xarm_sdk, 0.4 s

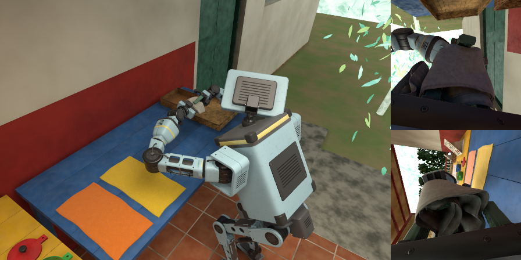R 552 -10 236, -13 98 -12, 36 -7 -93, 76. L 547 -21 251, 22 -97 -13, 93 16 34, 35. Base. Camera -439 1012 1090, 56 -59 -59, -70 -71 5
right.set_servo_cartesian([552.3, -9.6, 235.6, -97.6, -19.9, 10.3])
right.set_gripper_position(588)
left.set_servo_cartesian([547.4, -20.9, 250.6, 111.5, 68.8, 32.8])
left.set_gripper_position(268)
base.move(0.0, 0.0, 0.0)

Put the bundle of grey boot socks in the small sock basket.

right.set_servo_cartesian([548.1, -12.6, 247.1, -97.6, -19.9, 10.3])
right.set_gripper_position(434)
left.set_servo_cartesian([547.1, -21.2, 251.2, 111.5, 68.7, 33.3])
left.set_gripper_position(283)
base.move(0.0, 0.1, 0.0)
